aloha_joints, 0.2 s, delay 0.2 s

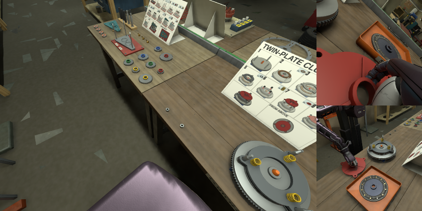R joints 89 95 -127 109 39 -26 56, 368 -435 878, -1 1 -100, 99 -14 -1, 47, tips 13 8 105, 21 68 105, 5 67 105, -9 35 47, -18 35 43. Torso joints 721. Base. Head 50 55. Camera 97 51 1432, 37 44 -82, 77 -64 0
[1.558, 1.661, -2.217, 1.901, 0.683, -0.447, 0.970, 0.58, 0.013, 0.008, 0.105, 0.021, 0.068, 0.105, 0.005, 0.067, 0.105, -0.009, 0.035, 0.047, -0.018, 0.035, 0.043, 0.721, 0.000, 0.000, 0.000, 0.872, 0.958]

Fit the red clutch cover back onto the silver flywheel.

[1.557, 1.676, -2.190, 1.915, 0.722, -0.466, 0.927, 0.40, 0.016, 0.040, 0.097, 0.019, 0.051, 0.102, 0.004, 0.051, 0.101, -0.008, 0.035, 0.047, -0.018, 0.035, 0.043, 0.721, 0.000, 0.000, 0.000, 0.872, 0.958]
